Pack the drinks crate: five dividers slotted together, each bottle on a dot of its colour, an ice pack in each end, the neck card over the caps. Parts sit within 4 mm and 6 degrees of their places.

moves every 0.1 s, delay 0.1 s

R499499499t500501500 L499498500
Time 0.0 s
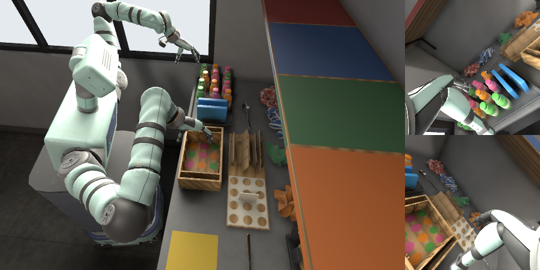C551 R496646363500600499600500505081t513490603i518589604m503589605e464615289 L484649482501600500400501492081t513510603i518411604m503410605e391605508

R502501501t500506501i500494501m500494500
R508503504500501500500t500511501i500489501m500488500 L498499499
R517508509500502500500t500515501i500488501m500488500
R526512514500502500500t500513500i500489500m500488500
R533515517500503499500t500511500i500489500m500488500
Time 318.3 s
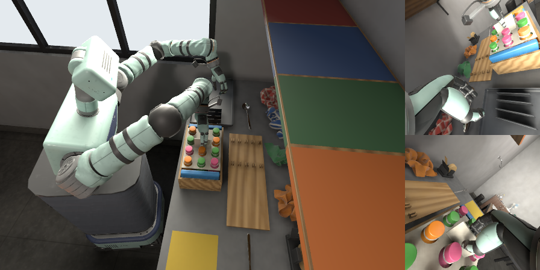C551 R503679388495599487504488401017t513525604i517555605m506553605e476612354 L521675463500600499432501574026t513480605i518442606m503441605e444650510

Rt500498500i500501500m498503500
R499495499t500492500i500507500m499508500
R499490499t500487500i500513500m500513500
R498484500t500483500i500517500m500517500
R498480499t500485500i500514500m500515500
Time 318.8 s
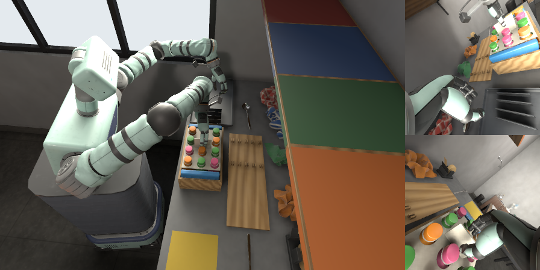C551 R503675388495599487504488401041t513513605i517567605m504566606e475609354 L522676463500600499432501574026t513480605i518442606m503441605e444650510

R499479494
R500480488
R501486475
R502492462500501499500
R502496454
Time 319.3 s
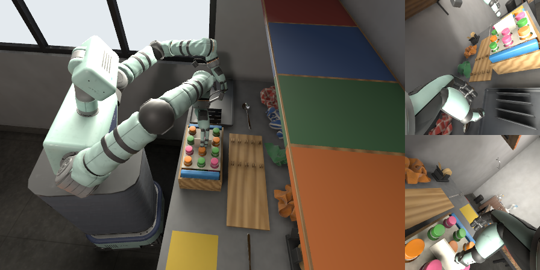C551 R504667380496599488503488401060t513503605i517575605m503576606e472603349 L521676463500600499432501574026t513480605i518442606m503441605e444650510

R502497451499501500500
R501497451499502499500
R501497450
R501498450e495499460
R502498450499501499500
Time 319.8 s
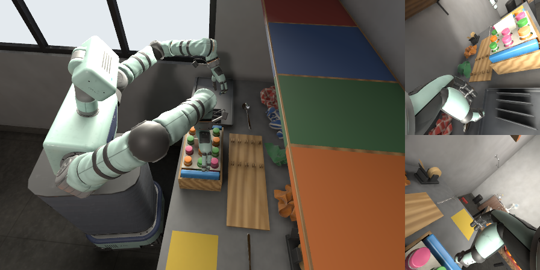C551 R506666354497599488501488401060t513503605i517575605m503576606e472598326 L521675463500600499432501574026t513480605i518442606m503441605e444650510

R502497449499502499500
R502496449
R501497450499501499500
R500497451
R502498452499501499500e487506469
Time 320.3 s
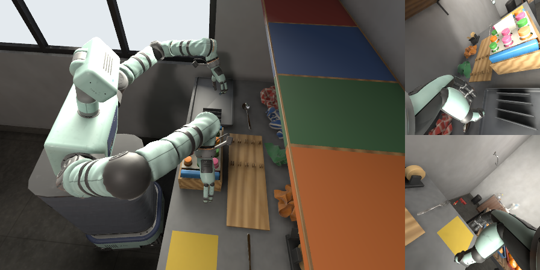C551 R507665326499599487499487401060t513503605i517575605m503576606e465597304 L521675463500600499432501574026t513480605i518442606m503441605e444651510

R503498455e490511470
R502499466499501500500
R500499479499501499500
R499498491
R499498498
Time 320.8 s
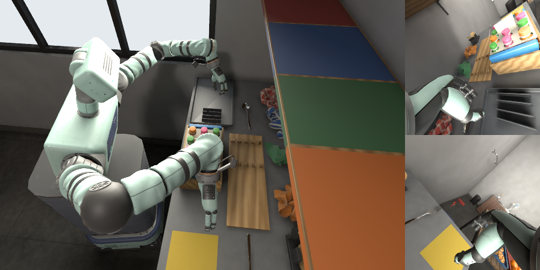C551 R509665308500599487497487401060t513503605i517575605m503576605e459600289 L522675463500600499432501574026t513480605i518442606m503441605e444651510

hold
hold
hold
hold
hold
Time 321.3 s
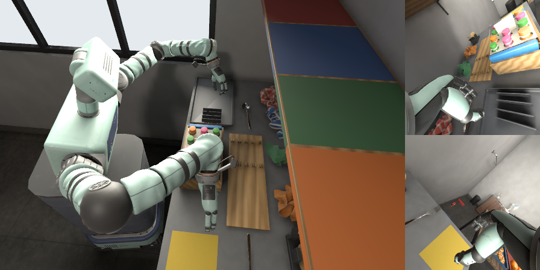C551 R509665308500599487497487401060t513503605i517575605m503576605e458600289 L522675463500600499432501574026t513480605i518442606m503441605e444651510

hold
hold
hold
hold
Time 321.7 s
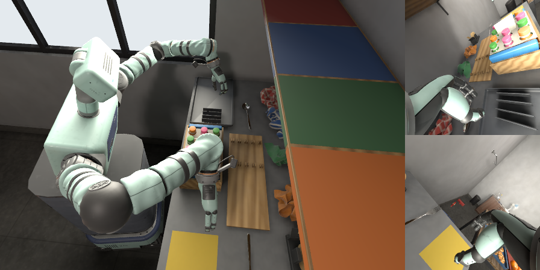C551 R509665308500599487497487401060t513503605i517575605m503576605e458600289 L522675463500600499432501574026t513480605i518442606m503441605e444651510

hold
hold
hold
hold
hold
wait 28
done
